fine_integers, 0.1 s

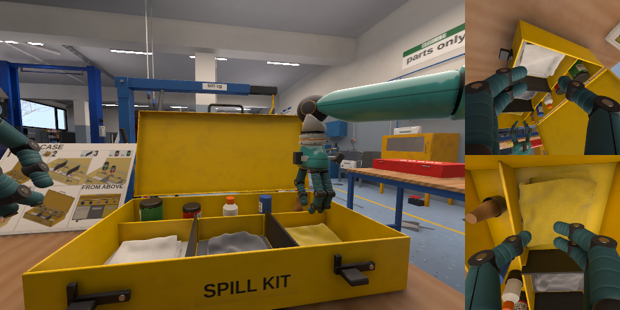R 550 -267 960, 0 0 -100, -100 1 0, 28, tips 0 -23 145, 12 22 146, -12 22 146. L 433 216 1054, 35 -27 -90, 89 38 24, 40, tips 0 29 146, 12 -28 147, -12 -28 147. Base. Head -9 4. Camera 199 -14 1109, 99 -15 -6, -15 -99 0
54997,-26671,96050,-22113,22315,-33,2838,0,-2335,14523,1152,2206,14615,-1151,2219,14629,43301,21622,105377,15287,22011,-280,4031,0,2932,14562,1151,-2790,14659,-1152,-2827,14663,0,0,0,-1517,643

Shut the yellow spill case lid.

54996,-26674,96043,-22113,22315,-32,2929,0,-2364,14529,1151,2298,14618,-1152,2288,14576,43302,21619,105373,15288,22012,-281,4081,0,2908,14546,1152,-2800,14653,-1152,-2857,14659,-1,-17,1,-1406,533
